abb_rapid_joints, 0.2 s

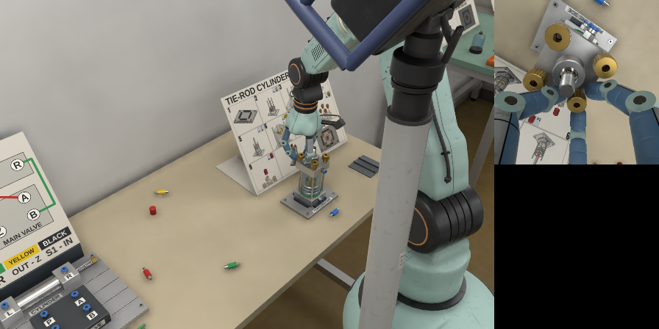R joints 10 20 115 1 41 -110, 430 -79 158, 0 0 -100, -16 99 0, 22, tips 0 -19 146, 18 8 146, -15 11 145. Torso joints 320. Base. Camera -307 653 916, 64 -47 -61, -60 -80 0
MoveAbsJ [10.3,19.9,114.8,0.9,41.1,-110.0], vmax, fine, tool0;
g_MoveTo 21.7;
Set_thumb [0.0,-18.7,145.8];
Set_index [18.0,8.2,146.0];
Set_middle [-14.7,10.7,145.3];
Set_torso [319.8];
Set_base [0.0,0.0,0.0];

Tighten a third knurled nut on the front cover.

g_MoveTo 26.7;
Set_thumb [0.0,-21.9,146.6];
Set_index [19.1,10.8,147.1];
Set_middle [-18.2,10.6,146.4];
Set_base [-0.1,0.0,0.0];
